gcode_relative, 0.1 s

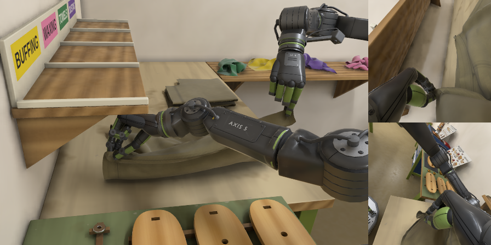R 366 181 186, 0 -1 -100, -21 98 -1, 0, tips 14 37 125, 17 52 126, 6 45 63, -10 43 56, -22 42 51. L 707 418 90, 47 46 -75, -88 28 -38, 0, tips 15 -36 126, 24 -50 126, 7 -50 127, -10 -43 56, -22 -42 51. Base. Camera 312 917 477, 36 -82 -44, -90 -43 5

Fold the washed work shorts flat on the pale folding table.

T1 G91 G1 X1.5 Y-1.6 Z-0.3 A0.2 B0.1 C0.0 S0.0
T2 G91 G1 X1.4 Y-1.5 Z-0.4 A0.2 B0.1 C0.0 S0.0
M100 (base) 15.1 -18.7 0.0
